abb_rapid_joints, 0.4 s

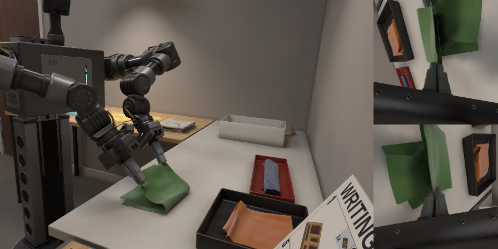R joints 94 26 -111 101 -41 -30 51, 645 -107 851, 59 27 -76, 75 16 64, 3. L joints 102 1 -119 97 -58 -33 76, 625 14 866, 66 -9 -75, -71 27 -66, 2. Torso joints 655. Base. Camera 1117 -581 1161, -55 81 -22, 82 57 5
T_ROB_R: MoveAbsJ [93.9,26.4,-110.6,101.2,-41.4,-29.9,50.8], vmax, fine, tool0;
T_ROB_R: g_MoveTo 2.6;
T_ROB_L: MoveAbsJ [102.3,1.5,-118.7,96.7,-58.0,-32.6,76.5], vmax, fine, tool0;
T_ROB_L: g_MoveTo 1.9;
Set_torso [654.9];
Set_base [0.0,0.0,0.0];

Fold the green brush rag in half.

T_ROB_R: MoveAbsJ [92.5,26.5,-111.4,103.5,-42.8,-31.1,52.8], vmax, fine, tool0;
T_ROB_R: g_MoveTo 0.0;
T_ROB_L: MoveAbsJ [100.7,1.0,-118.8,99.1,-59.2,-33.4,79.4], vmax, fine, tool0;
T_ROB_L: g_MoveTo 0.1;
Set_torso [657.1];
